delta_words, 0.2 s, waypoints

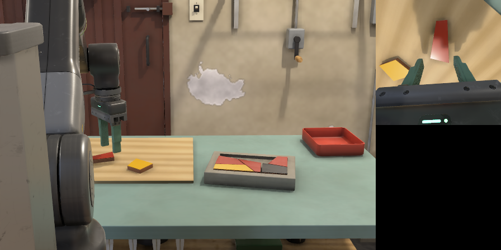R -203 388 1165, 1 100 0, -58 1 81, 58. Base. Camera 436, 0 28 96, 100 1 0

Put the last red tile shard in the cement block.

R left 3 down 2 away 1 tipaway 0 B500500500
